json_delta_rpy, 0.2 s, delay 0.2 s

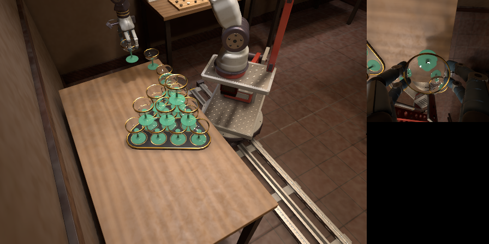R 415 -518 226, 0 -1 -100, -57 -82 1, 72, tips 19 -45 147, 18 42 147, -18 41 147, -18 -45 147. Base. Camera 1377 217 927, -61 -28 -75, -39 92 -2

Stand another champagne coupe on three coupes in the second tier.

{"arm": {"position": {"x": 30.1, "y": 25.5, "z": 22.7}, "rotation": {"roll": -0.4, "pitch": 0.0, "yaw": -2.3}, "grip": 0.45}}
